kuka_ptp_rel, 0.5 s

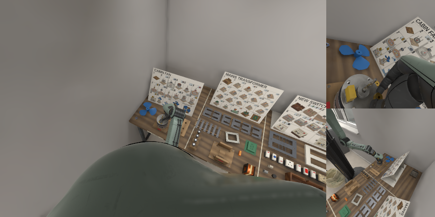R joints 31 6 89 19 -63 -33, 565 -199 108, 0 0 -100, 100 -2 0, 5, tips 23 38 149, 21 73 150, 9 52 80, -13 49 71. Torso joints 834. Base. Head -17 57. Camera 96 -20 1001, 52 -16 -84, -30 -95 0

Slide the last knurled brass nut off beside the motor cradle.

PTP_REL {A1 1.96, A2 2.14, A3 -2.02, A4 5.84, A5 -4.95, A6 -12.30}
GRIP(0.0)
SET_thumb({thumb_x -1.1, thumb_y 0.5, thumb_z 0.0})
SET_index({index_x 0.1, index_y -0.3, index_z -1.0})
SET_middle({middle_x 0.1, middle_y 1.1, middle_z -2.1})
SET_ring({ring_x 0.0, ring_y 1.0, ring_z -2.8})
